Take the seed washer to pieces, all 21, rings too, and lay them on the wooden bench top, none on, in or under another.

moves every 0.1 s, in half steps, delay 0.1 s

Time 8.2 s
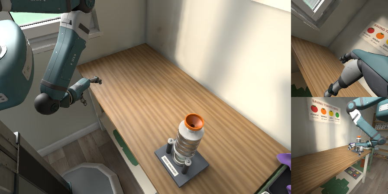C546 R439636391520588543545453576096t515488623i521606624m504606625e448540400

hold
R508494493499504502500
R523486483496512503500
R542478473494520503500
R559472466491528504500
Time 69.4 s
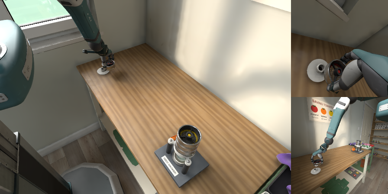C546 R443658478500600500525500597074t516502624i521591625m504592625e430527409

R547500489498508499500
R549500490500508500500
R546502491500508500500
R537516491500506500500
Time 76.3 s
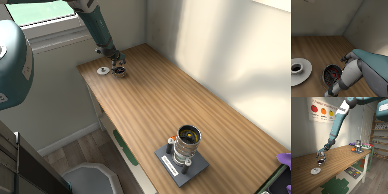C546 R460661475486599509556500583071t515488623i516605624m506544575e439531406

R499500497501504503500i500487501
R498502499503504504500t500511500i500489500
R500502500504506505500t500511500i500491500
R501504498504508505500t500513500i500490500
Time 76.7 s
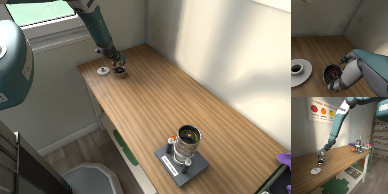C546 R459661474484598511558500581046t515506625i515590626m506544575e440531406

R503502499504508505500t500511500i500490500
R503504499504508505500t500509500i500491500
R502504501504508505500t500509500i500488500
R501504498504506505500t500500499i500496499m500500499
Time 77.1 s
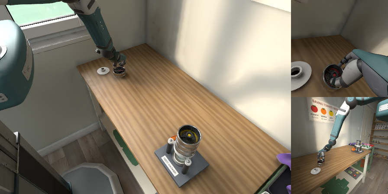C546 R460662474482597515563500578026t515520625i515578626m506544575e440532405

R501504498504506505500t501509498i501488498m500500497
R501504498504508505500t500502499i500495499m501500500
R501504498503508506500t501510498i501489498m500500499
R499504497504506505500t500499501i500501501m500500502
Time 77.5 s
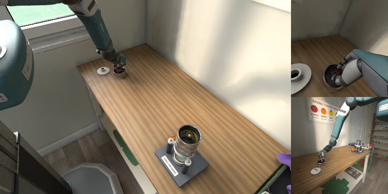C546 R460663474480596519567499575013t515527623i516567625m506543573e440534405

R501504498503506504500t500503500i500497500m499500500
R501504498503506504500t499496501i499504501m500500501
Rt500498501
R500500500502502501500
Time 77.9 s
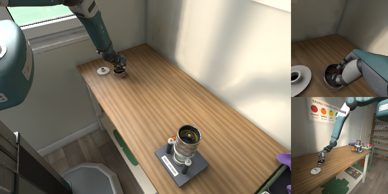C546 R460663474477595522570500571010t515529624i516565625m506543574e440535405

hold
hold
hold
R501502498
R500506500
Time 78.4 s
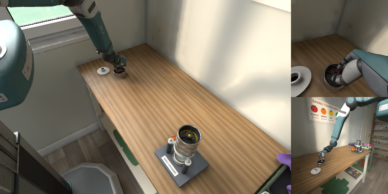C546 R460663474477595523571500571014t515526625i515567625m506543574e440535405

R500508500
R500508500
R498508499
R498510499
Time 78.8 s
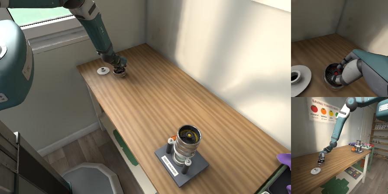C546 R460665474477595523571500571014t515526625i515567625m506543574e440536405

R500508500
R500508500
R500508500
R498510499
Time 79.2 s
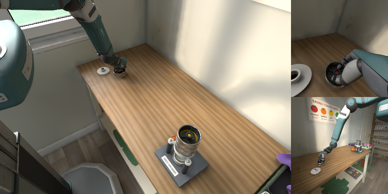C546 R459667474477595523571500571014t515526625i515567625m506543574e440538404

hold
hold
R500500500
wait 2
Rt500506500i500496500
hold
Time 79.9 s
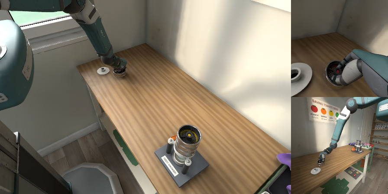C546 R459668474477595523571500571014t515526625i515567625m506543574e439540404

Rt500506500i500495500
Rt500502499i500499499
Rt500506498i501495498m500500499
Rt500509497i501492498m500500497
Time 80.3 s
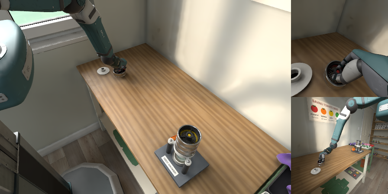C546 R459668474477595523571500571009t515530625i515565625m506543574e439540404

hold
Rt501507498m500500497
Rm500500497
Rm500500497
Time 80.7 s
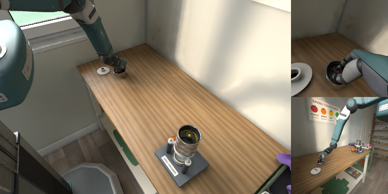C546 R459668474477595523571500571007t515531624i515564625m506544571e439540404

hold
R500498500m500500497
R500494500
R500492500m500500497
R500490500
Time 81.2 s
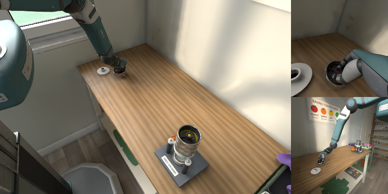C546 R459668474477595523571500571008t515531624i515564625m507544567e440539404

R500492500m500500497
R500492500
R501492498
R501490498m500501499
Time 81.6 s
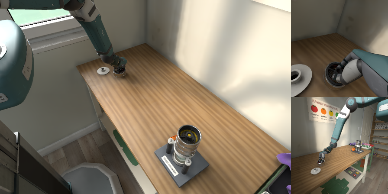C546 R459666474477595523571500571008t515531624i515564625m507544563e440538405

hold
hold
hold
R499492497
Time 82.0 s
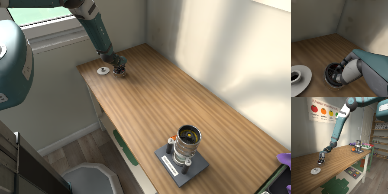C546 R459665474477595523571500571008t515531624i515564625m507545562e440536405

R499482497
R496470498
R493466496
R478476486500498500500
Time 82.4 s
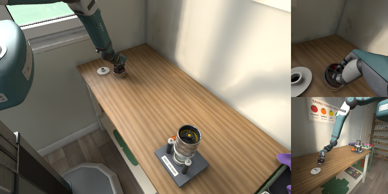C546 R459660474477595523571500571008t515531624i515564625m507545562e440532405

R463490475500494500500
R453498470500494500500
R450502466499494502500
R452504467499494502500
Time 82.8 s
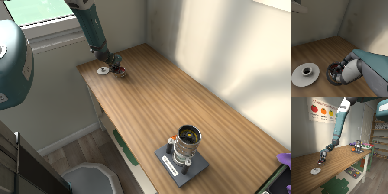C546 R450658468476595522568500574008t515531624i515564625m507545562e437526407

R453504465500492500500
R453504465500492500500
R452504467500492500500
R452504467500492500500
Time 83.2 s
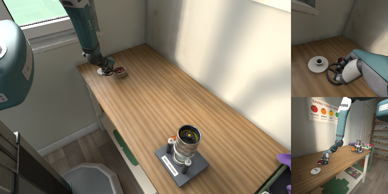C546 R442659461475595521564500577008t515531624i515564625m507545562e434525408

R455506469500492500500
R460516474499494502500
R469528478499496502500
R482536488
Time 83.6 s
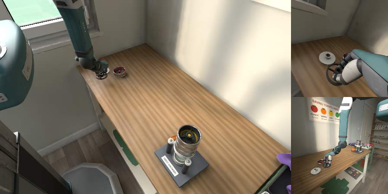C546 R433662455474595520561500579008t515531624i515564625m507545562e430525409

R491536495500498500500
R497528501
R500518500
R501510498
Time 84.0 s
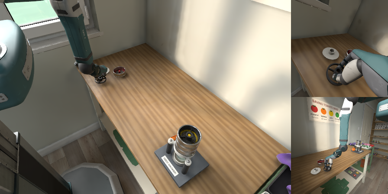C546 R432668454474595519560500580008t515531624i515564625m507545562e428531409

hold
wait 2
R500500500
R500504500
R500506500
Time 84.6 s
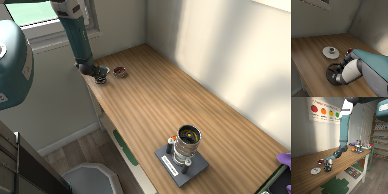C546 R432669454474595519560500580008t515531624i515564625m507545562e428533409

R500506500
R500506500
R500506500
R503506499
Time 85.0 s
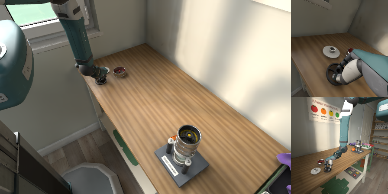C546 R432671454474595519560500580008t515531624i515564625m507545562e428534409

R503506499
R500506500
R500506500
R500500500
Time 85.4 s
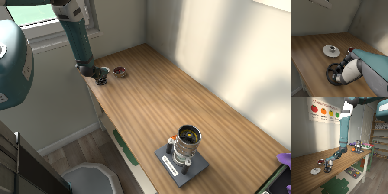C546 R432672455474595519560500580008t515531624i515564625m507545562e428535409

hold
hold
hold
hold
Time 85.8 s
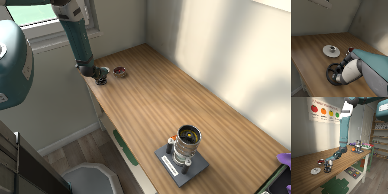C546 R432671455474595519560500580008t515531624i515564625m507545562e428535409

hold
Rt500504499i501495498
Rt500501500i500499500
Rt500498500i500502500
Rt500496500i500503500
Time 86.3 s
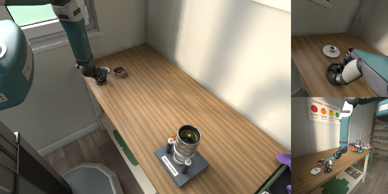C546 R432671455474595519560500580009t515531624i515565625m507545562e428535409

Rt500497500
hold
hold
hold
R498490499t500498500
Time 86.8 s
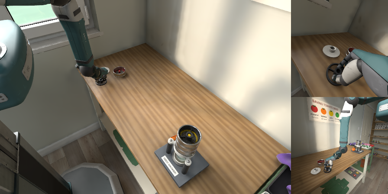C546 R432671455474595519560500580013t515528624i515568625m507545562e428535409

R499480497
R501466498m500499504
R504460500m500499506
R514456512500502500500m500500506
